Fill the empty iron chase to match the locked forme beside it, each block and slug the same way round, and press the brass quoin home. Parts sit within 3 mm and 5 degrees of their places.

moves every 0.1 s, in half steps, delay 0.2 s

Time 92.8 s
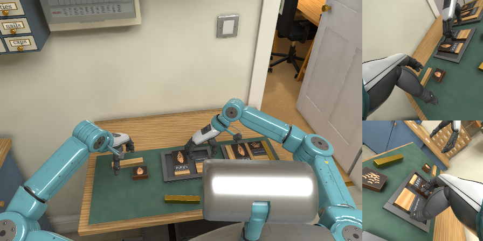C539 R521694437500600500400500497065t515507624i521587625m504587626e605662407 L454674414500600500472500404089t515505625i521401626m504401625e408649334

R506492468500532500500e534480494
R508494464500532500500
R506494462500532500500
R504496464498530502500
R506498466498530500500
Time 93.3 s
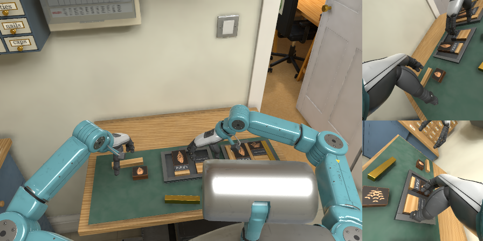C539 R522692430500600501403500525065t515507624i521587625m504587626e614658406 L454674414500600500472500404089t515505625i521401626m504401625e408649334

R506498468500532500500
R504500470500532500500
R505502472498532500500
R505500472498532500500
R505500472500532500500e492478498
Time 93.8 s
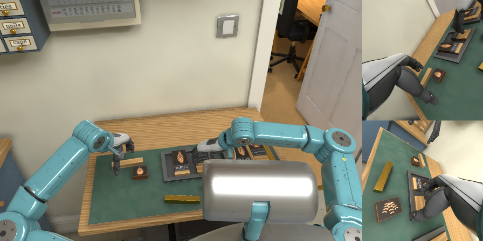C539 R524691421500600501415499552065t515507624i521587625m504587626e617654405 L454674414500600500472500404089t515505625i521401626m504401625e408649334

R505502472500530500500
R505502474500530500500
R505504474500532500500
R503504472500532500500
R503506472500530500500
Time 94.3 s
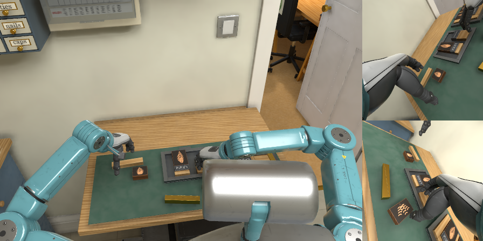C539 R525692413499600501433499574065t515507624i521587625m504587626e615650404 L454674414500600500472500404089t515505625i521401626m504401625e408649334

R503508476498528498500
R505506480498524498500
R503504484500518500500
R501504488500512500500
R500504494500506500500
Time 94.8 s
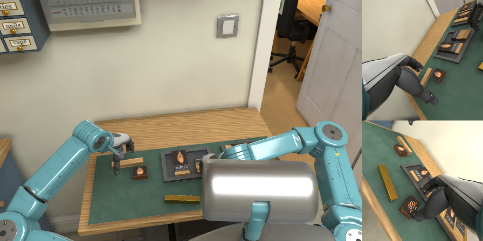C539 R526693407500600500455500589065t515507624i521587625m504587626e609647405 L454674414500600500472500404089t515505625i521401626m504401625e408649334

R500502498
hold
hold
R500502500t500498500i500502500m500502500
R500506500
R500510500
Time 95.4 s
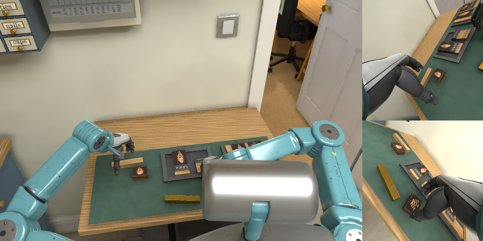C539 R526694405500600500460500592065t515507624i521587625m504587626e607647405 L454674414500600500472500404089t515505625i521401626m504401625e408649334

R500512500
R500512500500502500500
R500512500
R500512500
R500512500
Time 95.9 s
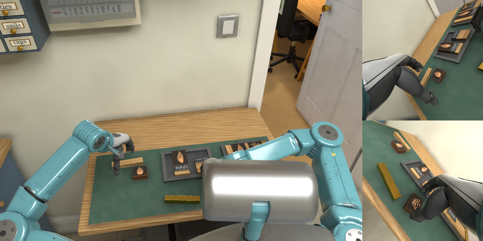C539 R526696405499600500461500592068t515505624i521588625m504588626e607649406 L454674414500600500472500404089t515505625i521401626m504401625e408649334

R500510500e500498500
R500510500500500498500
R500510500
R500512500
R500512500
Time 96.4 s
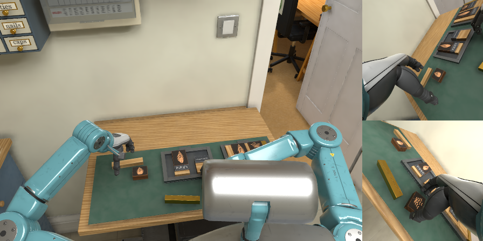C539 R526699405500600500461500592068t515505624i521588625m504588626e606649406 L454674414500600500472500404089t515505625i521401626m504401625e408649334

R500512500
R500510500
R500510500
R500508500
hold
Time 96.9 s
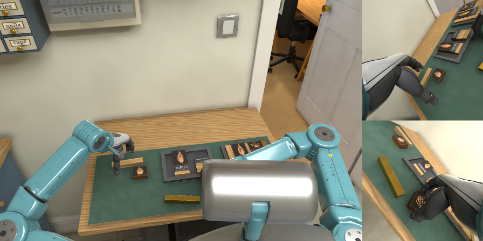C539 R526702405501600500461500592068t515505624i521588625m504588626e606651406 L454674414500600500472500404089t515505625i521401626m504401625e408649334

R500502500
hold
hold
Rt500505500i500495500m500495500
hold
Rt500505500i500495500m500495500
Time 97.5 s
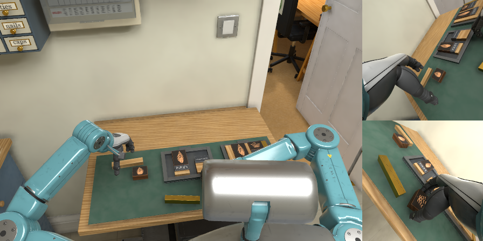C539 R526703405501600500461500592068t515505624i521588625m504588626e606652406 L454674414500600500472500404089t515505625i521401626m504401625e408649334

Rt500504500i500495500m500495500
Rt500504500i500495500m500495500
Rt500504500i500495500m500494500
Rt500499500i500499500m500498500
Rt500511499i500494499m500497499
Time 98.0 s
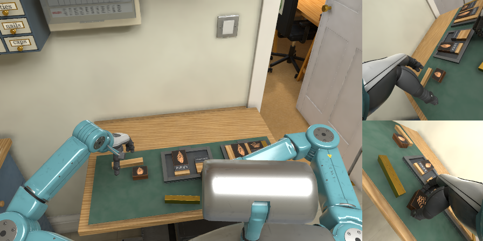C539 R526703405501600500461500592053t515512624i521580625m504580626e606652406 L454674414500600500472500404089t515505625i521401626m504401625e408649334

Rt501523497i500487498m501493498
Rt502532493i500481496m501490497
hold
Rt502531493i499480496m500488497
Rm500487497
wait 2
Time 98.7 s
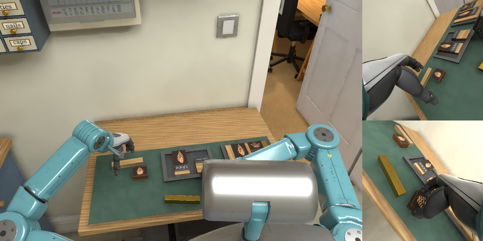C539 R526703405501600500461500592049t515514624i522578625m504579625e606652406 L454674414500600500472500404089t515505625i521401626m504401625e408649334

R500490500500498500500
R500480502500496500500
R498470504500494500500
R498464504500490502500
R498470506500484502500
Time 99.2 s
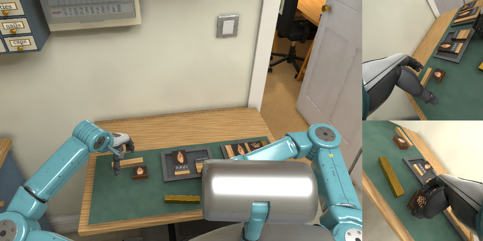C539 R526701406501600500459500591049t515514624i521578625m504579625e606651406 L454674414500600500472500404089t515505625i521401626m504401625e408649334

R497480510500480500500
R495488514500478500500
R495490518500476500500
R497492520498474500500t503531492i499480496m500488497
R497492524500476500500e522502495
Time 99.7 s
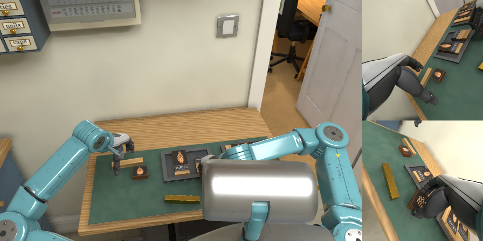C539 R525695408500600500445500583049t515514624i521578625m504579625e610649405 L454674414500600500472500404089t515505625i521401626m504401625e408649334

R495494526500476500500
R493496526500476502500
R496498530500476502500
R496496532500476500500
R495496528500474500500
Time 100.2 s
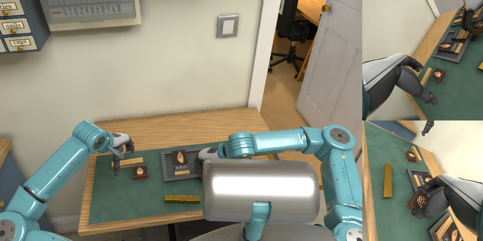C539 R524693415500600500427500568049t516514624i521578625m504579625e615651404 L454674414500600500472500404089t515505625i521401626m504401625e408648334

R493498528500474500500
R494500530500476502500
R496500530500476502500
R498502530502476500500
R496500532502476500500
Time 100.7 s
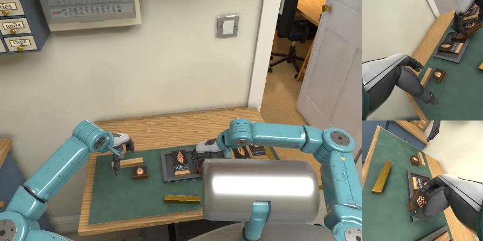C539 R523693423500600499413500550049t516514624i521578625m504579625e616654405 L454674414500600500472500404089t515505625i521401626m504401625e408648334

R494500534500476500500
R494500534500476500500
R496502534500476500500
R496500536502474500500
R494500536500474500500
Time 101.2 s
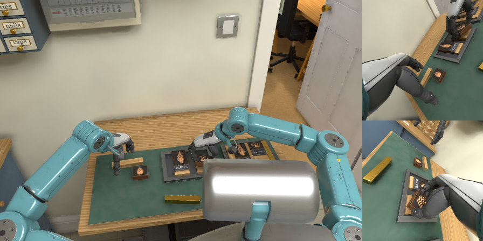C539 R521693431500600500404500529049t516514624i521578625m504579625e613657406 L454674414500600500472500404089t515505625i521401626m504401625e408648334

R494500536500476500500
R496500538502476500500
R496502540502476500500
R494504540500476500500
R494506540500476500500
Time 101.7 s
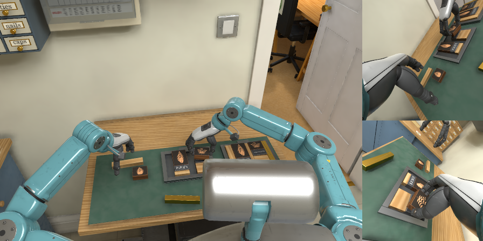C539 R520693441500600500400500506049t516514624i521578625m504579625e605660407 L454674414500600500472500404089t515505625i521401626m504401625e408648334

R494514532502480500500
R497520524502484500500
R499522514
R500520504
R500512500
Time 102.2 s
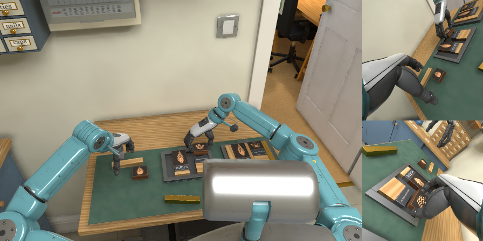C539 R519697450499600500401499488049t516514624i521578625m504579625e593661407 L454674414500600500472500404089t515505625i521401626m504401625e408648334

hold
hold
hold
R500500498500498500500t501531493
R500502496
R500502496500498500500
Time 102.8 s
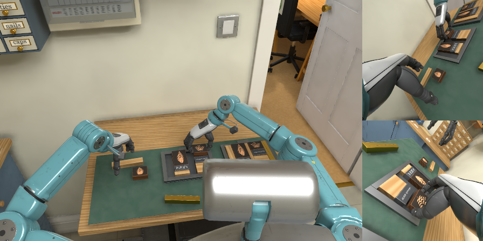C539 R519699450500600500401500488049t516514624i521578625m504579625e592663407 L454674414500600500472500404089t515505625i521401626m504401625e408648334

R502502496500498500500
R502502496
R502502494500498500500
R502502496
R502502498
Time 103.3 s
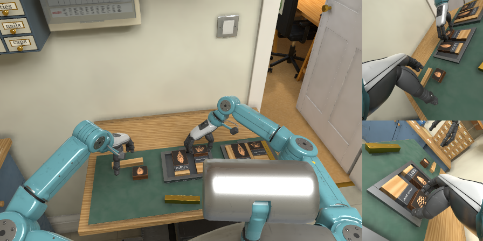C539 R519699449500600500401500486049t515514624i521578625m504579625e593663407 L454674414500600500472500404089t515505625i521401626m504401625e408648334

R500504500
R500504500
R500504500
R500504500
hold
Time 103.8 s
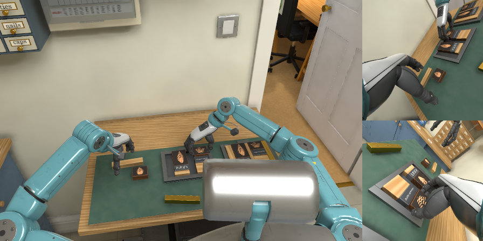C539 R519700448500600500401500486049t515514624i521578625m504579625e593664407 L454674414500600500472500404089t515505625i521401626m504401625e408648334

R500504500
R500504500
R500504500
R500504500
hold
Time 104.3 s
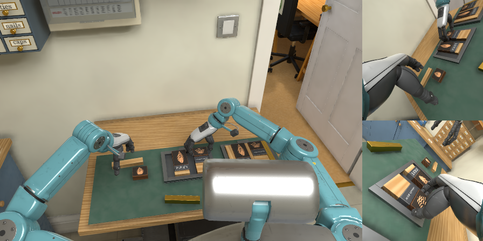C539 R519701448500600500401500486049t515514624i521578625m504579625e594665407 L454674414500600500472500404089t515505625i521401626m504401625e408648334

R500502500e500494502
R500504500
R500506500
R500500500
hold
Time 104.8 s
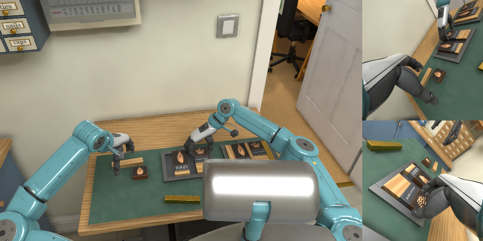C539 R519702448500600500401500486049t515514624i521578625m504579625e594664407 L454674414500600500472500404089t515505625i521401626m504401625e408648334

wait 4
Rt502522496i500486498m500492498
Rt500507500i500496500m500497500
Rt500499500i500501500m500501500
Rt500499500i500501500m500501500
Rt500499500i500502500m500502500
Rt500498500i500502500m500502500
Rt500493500i500506500m500506500
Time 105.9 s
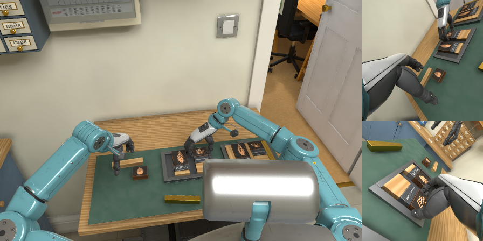C539 R519702448500600500401500486053t515512624i521580625m504580626e594664407 L454674414500600500472500404089t515505625i521401626m504401625e408648334

Rt500493500i500507500m500506500
Ri500504500m500503500
Rt500499500
Rt500502500i500499500
hold
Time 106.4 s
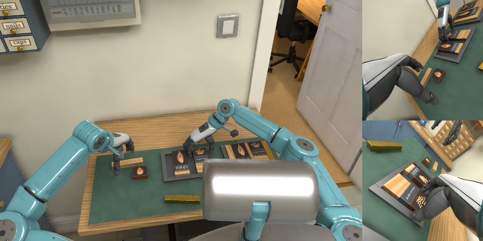C539 R519702448500600500401500486065t515506624i521586625m504586626e594664407 L454674414500600500472500404089t515505625i521401626m504401625e408648334

hold
R500498500 Lt500502500i500498500m500499500
R500488500 L498502502500504500500t501507498i500493498m500493500
R500478500 L498502504500510500500
R500470500500498500500 L496502508500516500500t500504499i500496499
R502466498 L495504512500522500500
R510472492500498500500 L493506514500528500500
R521478483500498500500 L493510516500530500500
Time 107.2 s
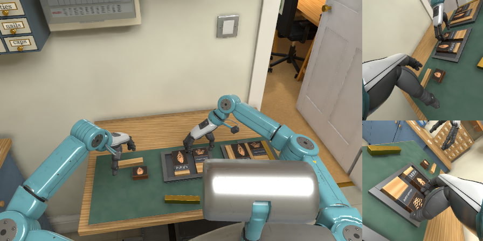C539 R519697448500600500401500485064t515507624i521586625m504586626e593662407 L454674415500600500463500407096t515512623i521394624m504394625e408649335

R535482470500496500500 L493510518502532500500
R546484462 L491512520500532500500
R554490453498496498500 L491514520500532500500
R559494447498496498500e580504490 L491516520500532500500
R561494445498496500500 L491518522500532500500
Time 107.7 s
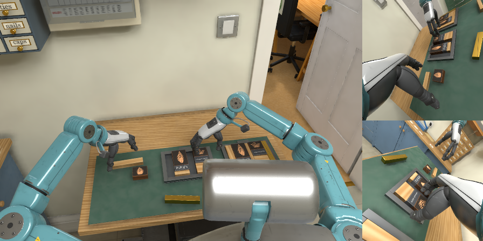C539 R528691441500600501402500483064t515507624i521586625m504586626e603661407 L451677420500600500439500421096t515512623i521394624m504394625e409651339

R563494445498496500500 L491518522502530502500
R559498447498496500500 L491520524502530502500
R557498449498496500500 L491520526500532500500e520500537
R554500451 L493524528498532500500
R552500455 L498526530500532500500
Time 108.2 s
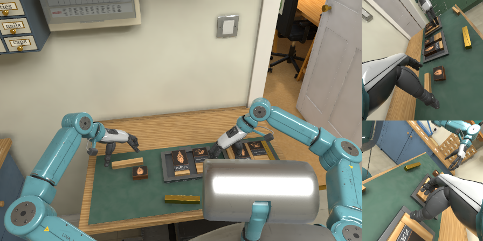C539 R543690427500600500402500479064t515507624i521586625m504586626e624663403 L449682426500600501418501442096t515512623i521394624m504394625e412653347

R548502458 L498532534500532502500
R548502460 L498532536500530502500
R548504456 L502530532500528500500
R550504455 L503526528500524500500
R548508458 L501522524500518502500
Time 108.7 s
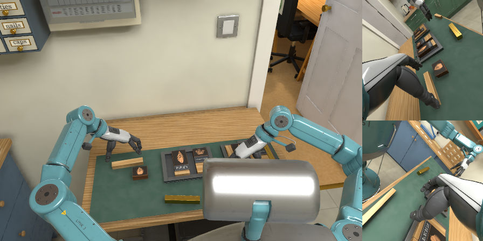C539 R557690415500600500402500479064t515507624i521586625m504586626e639664395 L448689435500600500405500468096t515512623i521394624m504394625e420654360

R548510460 L501516518502512502500
R544510462
R538510466500498498500 L500502502500502500500
R529506473
R519504481
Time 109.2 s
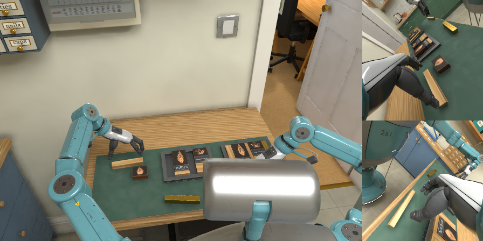C539 R569693404500600500402500478064t515507624i521586625m504586626e653666384 L449694439500600500402500480096t515512623i521394624m504394625e428656369

R510504492
hold
hold
hold
hold
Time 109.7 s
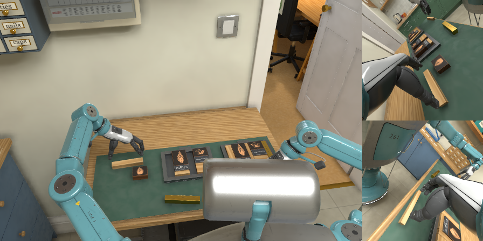C539 R573694401500600500403500478064t515507624i521586625m504586626e657666379 L449694439500600500402500480096t515512623i521394624m504394625e429656369

Lt500503499i500496498m500498499
Lt500511495i500487494m500491496
Lt500518489i500482489m500483489
Lt500519486i500479484m500482487
Lt503514489m500489491
Lt500507493i500496494m500491493
Lt498503496i500497496
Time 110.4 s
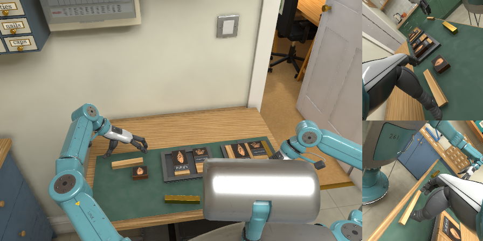C539 R573694401501600500403501478064t515507624i521586625m504586626e657666380 L449694439500600500402500480096t515532611i521375613m504376614e429656369

Lt498501498
Lt500498502i500503503m501504503
L500502500t501492507i500508507m501506504
L500506500t501490509i500506505m500506505
L500510500t500496504i500506505m500505504
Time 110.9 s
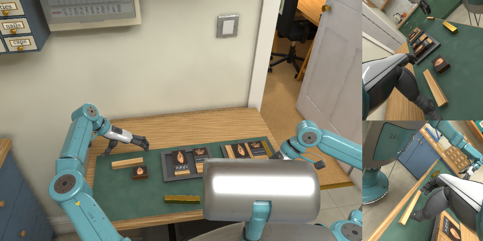C539 R573694401501600500403501478064t515507624i521586625m504586626e657666380 L449694439500600500402500480096t515535608i521373609m504372611e429656369

L500512500t500499501i500504503m500504504
L500514502t500500499m500504503
L500514502t500499501
L500514500t500498501
L500512500
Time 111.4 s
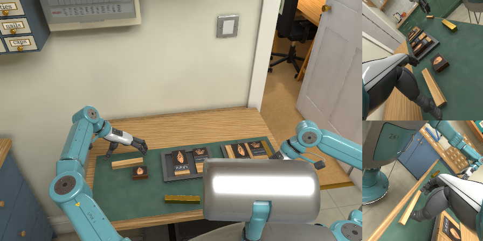C539 R573694401501600500403501478064t515507624i521586625m504586626e657666380 L449697439500600500402500480096t515528613i521381616m504380617e428657369

L500510500
L500508500i500503501m500502500
Lt500499500i501500500m500501500
Li500501501
Lt500496502i500503501m500501501
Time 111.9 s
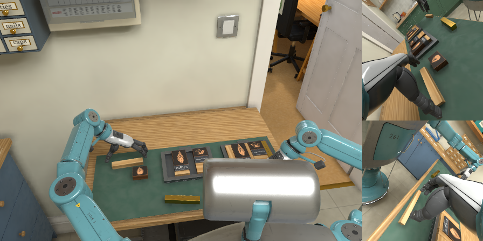C539 R573694401501600500403501478064t515507624i521586625m504586626e657666380 L449699439500600500402500480096t515526615i521382616m504381617e428659369

Lt500500501i500500499m500499500
Lt500501500i500498499
L500502500502502500500i500497499
L500506500
L500510500
L500512500
L500512500
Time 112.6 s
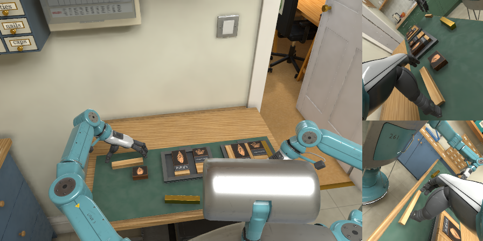C539 R573694401501600500403501478064t515507624i521586625m504586626e657666380 L449700439500600501402501481096t515525615i521381616m504381617e428659368

L500512500500500498500
L500512498
L500512498
L500510500
L500508500
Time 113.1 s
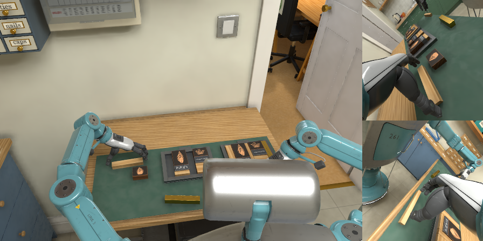C539 R573694401501600500403501478064t515507624i521586625m504586626e657666380 L449703439501600501402501481096t515525615i521381616m504381617e427661368

L500506500
hold
hold
hold
Lt500497502i500505503m500505503
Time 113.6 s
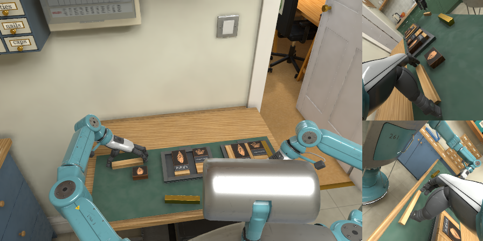C539 R573694401501600500403501478064t515507624i521586625m504586626e657666380 L449705439501600501402501481096t515525615i521381616m504381617e427662368

Lt500490506i500510507m500510507
Lt500494503i500503501m500501500
Lt500502499i500502501m500501500
Lt500499500i500509504m500503501
Lt500487503i500517506m500509503
Lt501475506i499523506m500511503
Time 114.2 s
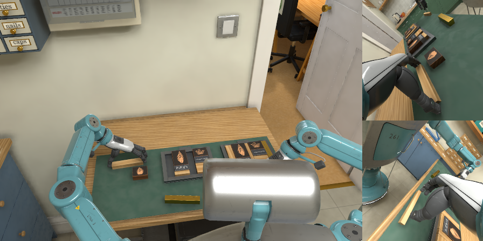C539 R573694401501600500403501478064t515507624i521586625m504586626e657666380 L449705439501600501402501481096t515521618i521386620m504385620e427662368

Lt501474506i499522505m500509502
Lt500473506i499523506m500510502
L500502500500500500500
Lt499474506i499522506
Lt499477506i500521506m500509502
Lt500479505i500520506m500508502
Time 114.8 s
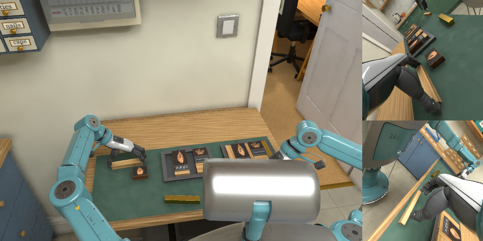C539 R573694401501600500403501478064t515507624i521586625m504586626e657666380 L449705439502600501402502481096t516519619i521389622m504390622e427662368

Lt500481504i500518505m500507501
Lt499484504i499516505m500506501
L500502500t499488503i499514504m500505501
L502500500t499490502i500513504
L502496502t499491502m500505501
L500490502t499492502i500512504
L500488500e496488498
Re504492498 L500490498i499514505
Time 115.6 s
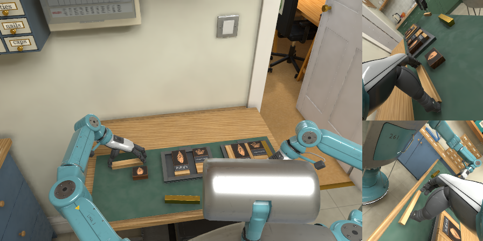C539 R573694401501600500403501478064t515507624i521586625m504586626e657666380 L449704439501600501402502481096t516518620i521388621m504389623e427662368

hold
L500494500
hold
Li500512504
hold
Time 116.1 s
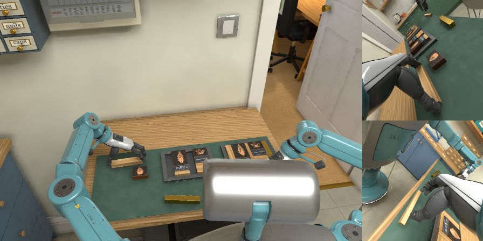C539 R573693400501600500403501478064t515507624i521586625m504586626e657664379 L449702439501600501402502481096t516519620i521388622m504389623e427660368

Lt498493502
hold
hold
L500494500i499512504
L502484500500498500500
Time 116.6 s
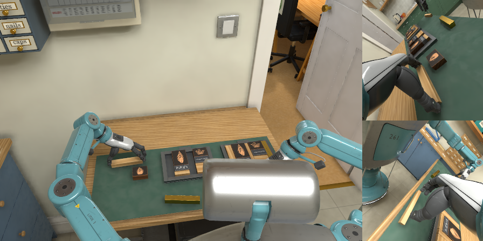C539 R573694401501600500403501478064t515507624i521586625m504586626e657665379 L449702439502600501402502481096t515519619i522388622m504389623e427660368

L502474502500496498500
L502472502500496498500
L506480502500490500500
L510490501500484500500
L510494501500480500500
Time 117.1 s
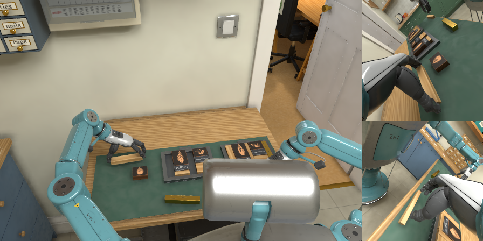C539 R573694401501600500403501478064t515507624i521586625m504586626e657665379 L449698440502600501402503479096t515519619i521389622m504389623e427658368

L512496503500478500500
L516496503500478500500
L520498503500478498500t500493502
L520498503502478498500
L522498501500478500500
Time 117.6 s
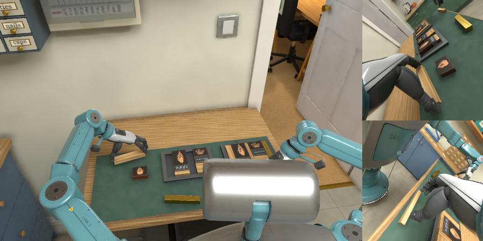C539 R573694401501600500403501478064t515507624i521586625m504586626e657665379 L453696440502600501408502462096t515519619i521389622m504389623e423657364

L522498501500478500500
L524498503500480498500
L524498503500480498500
L526498501500478500500
L526500501502478500500e493486490
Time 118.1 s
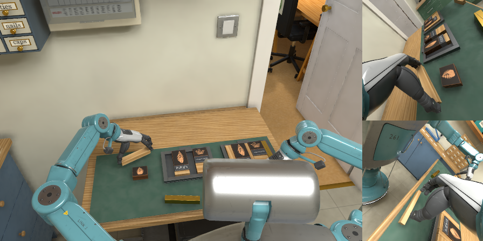C539 R573694401501600500403501478064t515507624i521586625m504586626e657665379 L458695441502600502417503444096t515519619i521389622m504389623e421657361

L526498501502478500500
L524500499500478500500
L524500499500478500500
L522500499500478500500
L522498499500478498500
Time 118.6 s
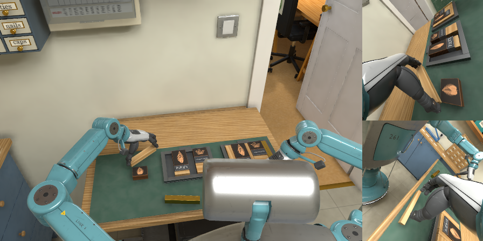C539 R573694401501600500403501478064t515507624i521586625m504586626e657665379 L465695441502600503430503429096t515519619i521389622m504389623e419654359

L520500497500478498500
L518500497500480500500
L518498497500480500500
L520500497500478500500
L520500497500478500500
